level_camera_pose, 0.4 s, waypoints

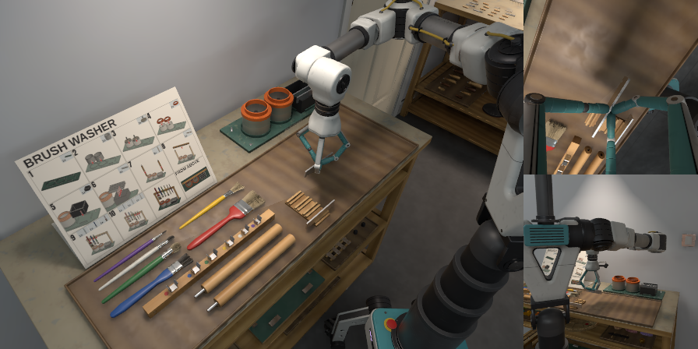R 175 775 773, 2 100 -3, 70 -4 -71, 3, tips 0 -9 167, 6 4 166, -6 4 167. Base. Camera 851, 1 72 70, 100 -2 0
R544694443502600497570496429003t500500500i500500500m500500500 B500500500

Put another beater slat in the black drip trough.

R552688486507600493570490429000t500505497i499497499m500497499
